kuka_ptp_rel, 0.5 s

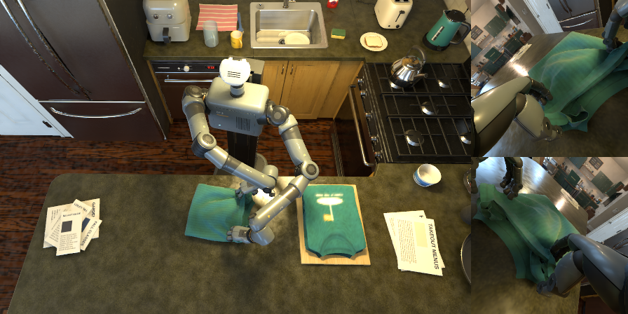R joints 105 -2 -99 67 -86 99 -27, 404 138 35, -1 -1 -100, 38 -92 1, 54, tips 17 12 124, 27 83 125, 6 83 124, -13 40 66. L joints 56 50 -48 81 103 -73 -57, 622 150 51, 1 0 -100, -1 100 0, 57, tips 17 -10 124, 27 -84 125, 6 -84 125, -16 -84 121. Torso joints 691. Base. Camera 907 213 1459, -44 -12 -89, -24 97 -1

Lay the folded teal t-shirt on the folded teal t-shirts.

R: PTP_REL {A1 0.01, A2 0.05, A3 -0.03, A4 0.05, A5 0.02, A6 -0.04, A7 0.00}
R: GRIP(57.2)
R: SET_thumb({thumb_x -1.5, thumb_y -14.3, thumb_z 0.8})
R: SET_index({index_x 0.6, index_y 8.0, index_z -0.1})
R: SET_middle({middle_x 0.0, middle_y 5.5, middle_z 0.6})
R: SET_ring({ring_x 0.0, ring_y 0.2, ring_z 2.0})
L: GRIP(57.4)
